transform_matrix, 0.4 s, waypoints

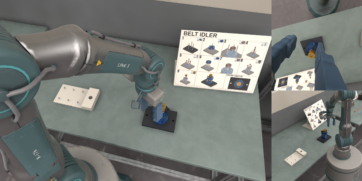R 339 -184 268, 0 0 -100, 49 87 0, 50. Base. Camera -24 -268 938, 53 17 -83, 27 -96 -3
matrix: -0.871 0.492 -0.002 0.339 0.492 0.871 0.003 -0.184 0.003 0.001 -1.000 0.268; gripper: 0.050
base: 0.000 0.000 0.000

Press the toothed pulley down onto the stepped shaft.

done
